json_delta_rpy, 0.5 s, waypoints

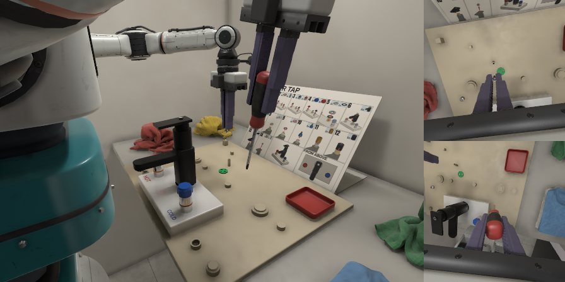R 395 -111 303, 0 21 -98, 0 -98 -21, 29. L 523 168 166, 0 0 -100, 0 -100 0, 8. Base. Camera 117 -397 382, 49 79 -36, 85 -53 -2

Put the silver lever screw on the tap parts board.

{"right": {"position": {"x": -0.1, "y": 0.0, "z": 0.6}, "grip": 0.00}, "left": {"position": {"x": 9.6, "y": 1.8, "z": -70.5}, "rotation": {"roll": -0.1, "pitch": -0.3, "yaw": 0.0}, "grip": 0.00}, "base": {"forward": -0.2, "left": 0.0, "turn_left": 0.0}}
